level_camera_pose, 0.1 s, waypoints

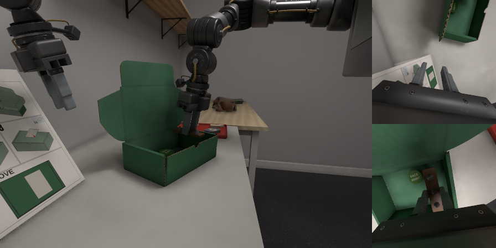R 12 162 630, -16 98 9, 61 2 79, 29. L -259 56 434, 19 96 20, 79 -3 -62, 36. Base. Camera 1052, 0 22 97, 100 -1 0
R503540408484598509561502579029 L435514358519596520579497438036 B500500500

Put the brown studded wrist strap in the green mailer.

R503547408484598509562503579023 L435514359519596519579497439036 B500500501
